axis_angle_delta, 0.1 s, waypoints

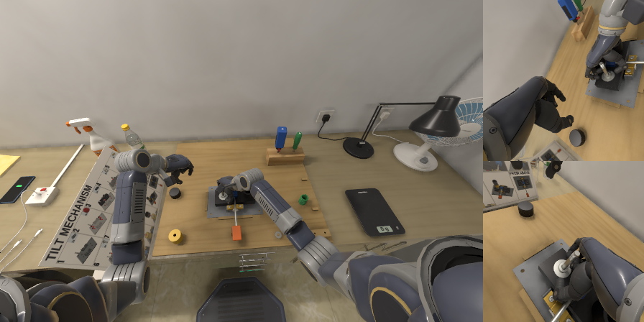R 497 48 55, -21 23 -95, 89 45 -8, 29, tips 16 16 107, 16 77 107, 6 44 72, -10 40 62, -22 40 56. L 523 191 183, 4 4 -100, -76 65 -1, 20, tips 15 -22 124, 15 -71 125, 6 -43 74, -10 -40 66, -22 -39 60. Base. Head -4 50. Camera 111 -5 758, 64 -5 -77, -7 -100 0

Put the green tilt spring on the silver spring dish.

right position: 0.1 -0.1 1.0; rotation: -0.68 -0.66 -0.32 0.1; gripper: 3.0; thumb: -0.1 -0.1 0.0; index: 0.0 0.0 0.0; middle: 0.0 0.0 0.2; ring: 0.0 0.0 0.4; little: 0.0 0.0 0.2
left position: 0.0 0.0 0.0; rotation: 0.73 0.68 0.10 0.2; gripper: 2.0; thumb: 0.0 0.0 0.0; index: 0.0 0.0 0.0; middle: 0.0 0.0 0.0; ring: 0.0 0.0 0.0; little: 0.0 0.0 0.0
base: 0.0 0.0 0.0
head: 0.4 0.0
